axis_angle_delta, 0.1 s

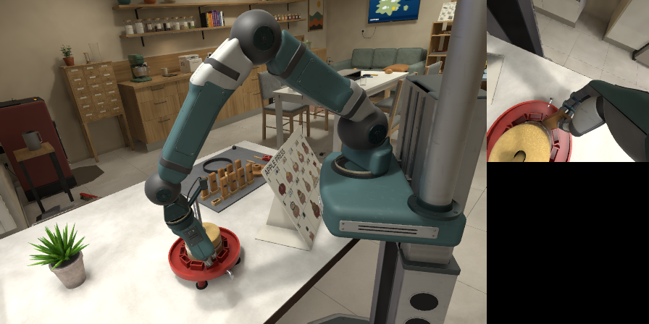R 441 184 140, 22 -56 -80, -63 55 -56, 9, tips 15 34 124, 24 58 126, 6 57 126. Base. Camera 153 719 656, 26 -87 -42, -96 -25 -9

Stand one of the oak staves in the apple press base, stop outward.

position: 0.0 -0.5 -0.1; rotation: -0.08 -0.04 -1.00 0.6; gripper: 1.1; thumb: 0.0 -0.2 0.0; index: 0.0 0.3 0.0; middle: 0.0 0.2 0.0
base: 0.0 0.0 0.0
